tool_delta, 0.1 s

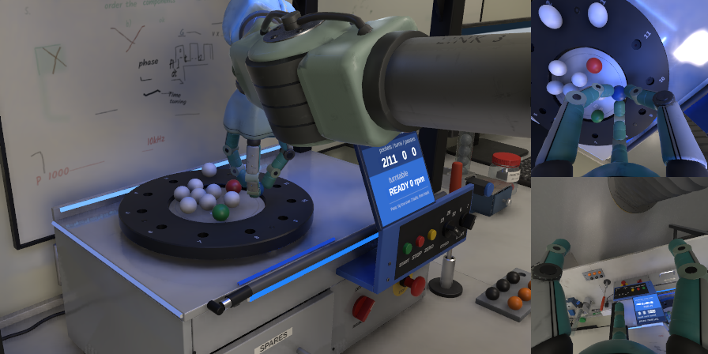R 470 106 525, 0 100 0, -100 0 3, 142, tips 0 -82 147, 71 41 147, -71 41 147. L -10 311 795, -1 98 19, 92 -7 40, 18, tips 0 16 147, 15 -9 147, -15 -9 146. Camera 376, 0 36 93, 100 -1 0

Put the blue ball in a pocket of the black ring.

R500500500500500500500 L503501488500500500484t500489495i487508493m513507493
